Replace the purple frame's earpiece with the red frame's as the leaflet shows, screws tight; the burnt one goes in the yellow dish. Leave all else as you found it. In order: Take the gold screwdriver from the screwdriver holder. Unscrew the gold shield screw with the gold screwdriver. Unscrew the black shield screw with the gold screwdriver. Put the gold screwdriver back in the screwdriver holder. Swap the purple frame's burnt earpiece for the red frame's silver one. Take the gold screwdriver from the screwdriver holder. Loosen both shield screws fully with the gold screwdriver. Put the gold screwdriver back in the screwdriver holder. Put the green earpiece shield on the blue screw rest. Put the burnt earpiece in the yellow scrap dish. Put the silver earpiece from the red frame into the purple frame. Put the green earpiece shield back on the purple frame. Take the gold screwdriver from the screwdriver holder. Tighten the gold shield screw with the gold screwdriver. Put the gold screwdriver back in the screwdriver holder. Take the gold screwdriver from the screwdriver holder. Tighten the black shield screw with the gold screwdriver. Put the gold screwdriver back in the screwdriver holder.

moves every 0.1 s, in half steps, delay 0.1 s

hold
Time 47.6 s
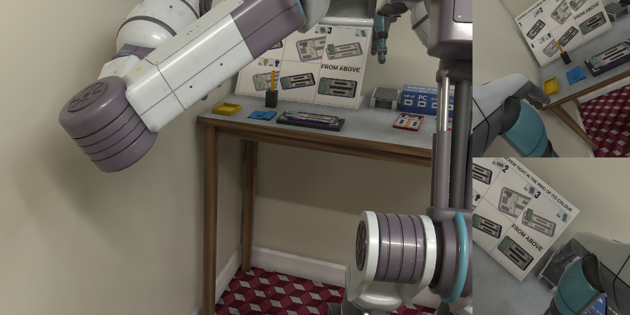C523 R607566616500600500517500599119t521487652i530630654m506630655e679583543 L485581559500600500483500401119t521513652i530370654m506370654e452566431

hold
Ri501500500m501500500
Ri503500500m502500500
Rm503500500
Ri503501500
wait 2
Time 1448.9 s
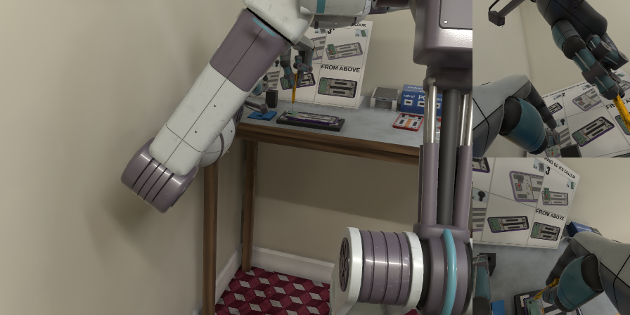C523 R546586608505600503585494552000t522546653i524569655m509556579e629518568 L524593630545536582504591458000t522455654i525429655m509445593e465603468

R500504500500502500500
hold
hold
R500504500500504500500e494492501
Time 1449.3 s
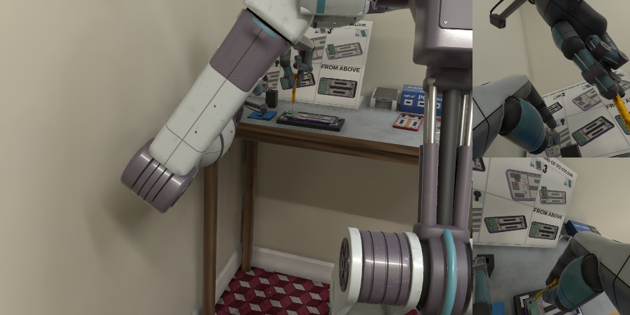C523 R546586608505600503586494550000t522546653i524569655m509556579e629518568 L524593630545536582504591458000t522455654i525429655m509445593e465603468

R500504503500508500500
R500504503498512499500e486486500
R499504502498514499500e481482499
R497504500500518500500e480482501
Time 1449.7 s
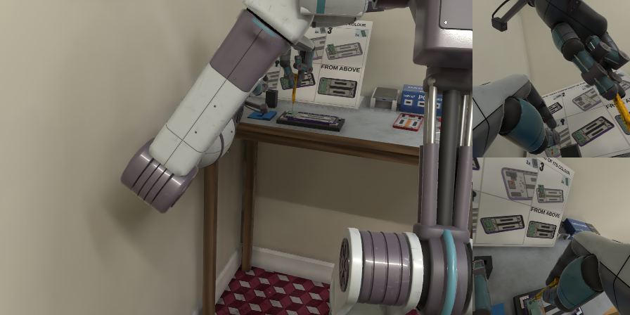C523 R546586608506600502589494546000t522546653i524569655m509556579e627516569 L524593630545536582504591458000t522455654i525429655m509445593e465603468

R500504500500520500500e480484501
R500504500500520500500e478484500
R500506503500520500500e478484497
R502506501498522499500e480488498
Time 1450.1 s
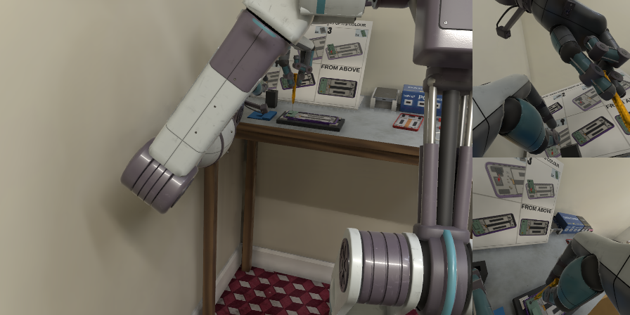C523 R546586608506600502594494533000t522546653i524569655m509556579e623512569 L524593630545536582504591458000t522455654i525429655m509445593e465603468

R502504501498522499500e480490498
R499506502498520499500e480492498
R499506502500520500500e480490498
R500504500500520500500e484492499
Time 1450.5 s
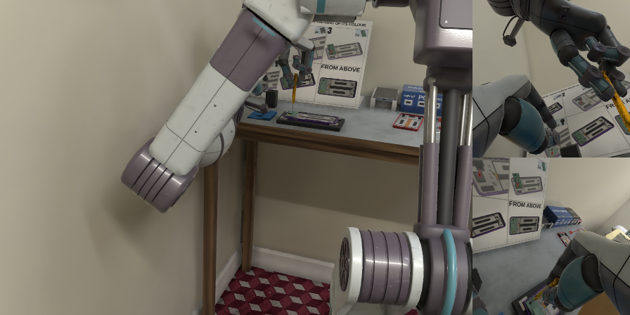C523 R546586608506600501598494518000t522546653i524569655m509556579e619509568 L524593630545536582504591458000t522455654i525429655m509445593e465603468

R500504500500520500500e484494499
R502506501500522500500e482494497
R499504502498522499500
R499504502498520499500e482496497
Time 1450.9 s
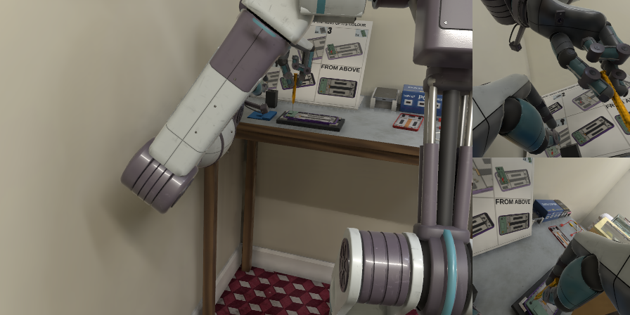C523 R546586608506600500600494503000t522546653i524569655m509556579e616507568 L524593630545536582504591458000t522455654i525429655m509445593e465603468

R500506500500520500500e487492498
R502504501500520500500
R502504501500520500500e488498496
R500506500500520500500
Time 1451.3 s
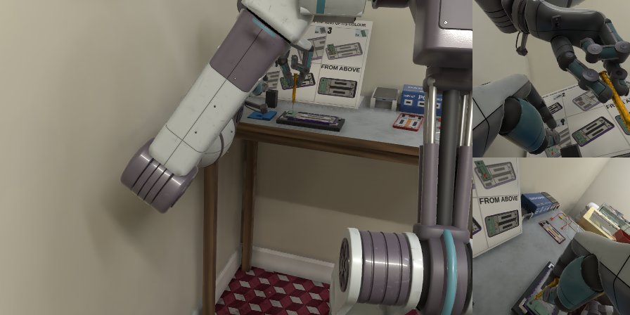C523 R546586608506600499599494488000t522546653i524569655m509556579e613506567 L524593630545536582504591458000t522455654i525429655m509445593e465603468

R500504500500518500500e490498498
R500504500497514500500
R500506500498508499500
R500506500500504500500
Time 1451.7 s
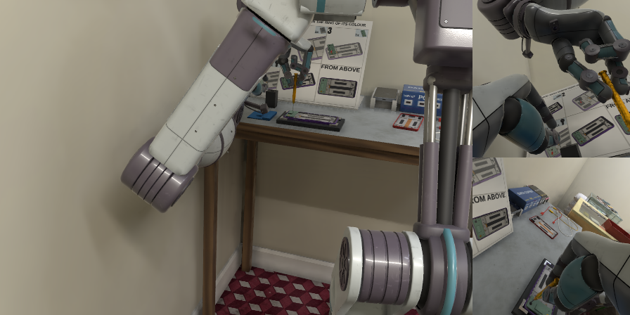C523 R546586608506600498597494475000t522546653i524569655m509556579e611505567 L524593630545536582504591458000t522455654i525429655m509445593e465603468

hold
hold
R500500500e497492500
R500496500
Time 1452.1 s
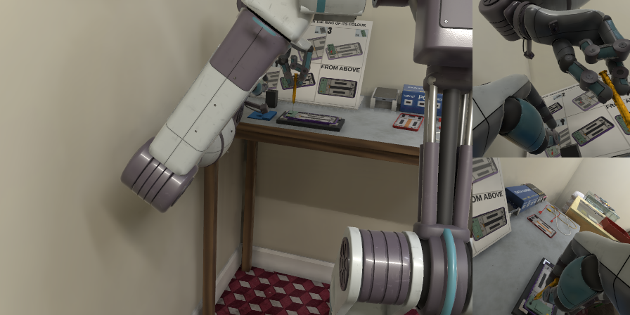C523 R546586608506600498596494473000t522546653i524569655m509556579e611506566 L524593630545536582504591458000t522455654i525429655m509445593e465603468

R500494500498494499500
R500492500498486499500
R500492500500478500500e510494502
R500494500500470500500e517500504
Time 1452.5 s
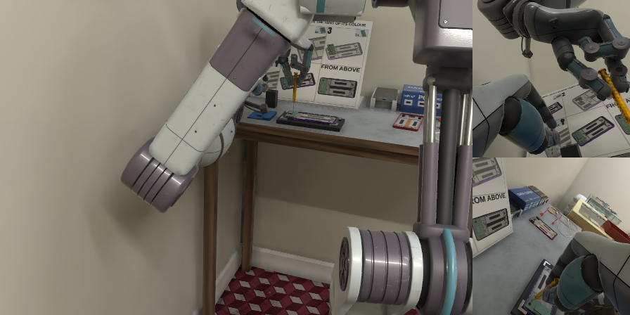C523 R546585608507600498597493478000t522545654i524569655m509556579e610504567 L524593630545536582504591458000t522455654i525429655m509445593e465603468

R500494503500462500500e523504506
R500492503500454500500e530508506
R500494500500446500500e541516507
R500494500500438500500e549512507
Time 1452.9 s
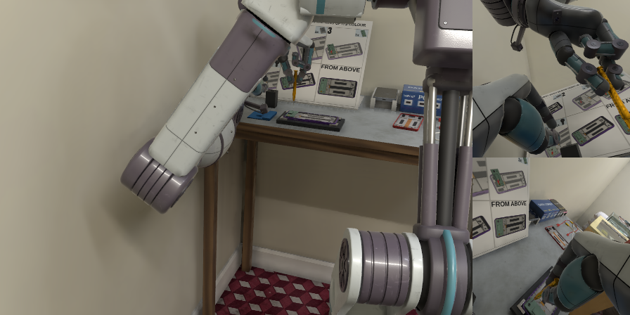C523 R546584608507600499600493506000t522545654i524569655m509556579e615504568 L524593630545536582504591458000t522455654i525429655m509445593e465603468

R501500498500436500500e556518507
R501498498502436501500e561520506
R501502498502436501500e565522504
R502500501500436500500e569524502
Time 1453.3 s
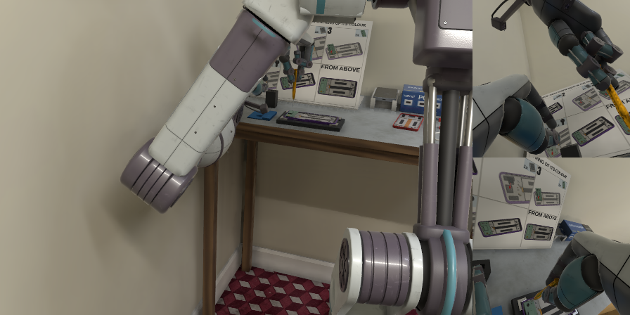C523 R546583608507600502586493550000t522545654i524569655m509556579e627508569 L524593630545536582504591458000t522455654i525429655m509445593e465603468

R503502500499436502500e572532499
R501504498500436503500e576526497
R502500501500436503500t503520493
R502502501500436503500
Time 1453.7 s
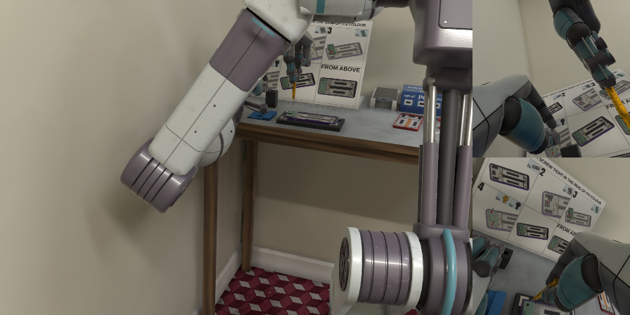C523 R546583609505600505553493585000t523545654i524569655m509556579e641513569 L524593630545536582504591458000t522455654i525429655m509445593e465603468

R500500500500436503500
R501502498499436502500e575488491
R503500500499436502500
R502502501498434503500
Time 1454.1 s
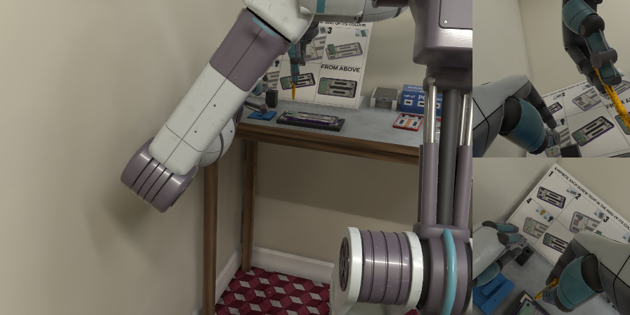C523 R546583609503600507508493599000t522546653i524569655m509556579e656508568 L524593630545536582504591458000t522455654i525429655m509445593e465603468

R502502501498434503500
R502502501499436504500
R502500501499444504500
R502500501498450503500
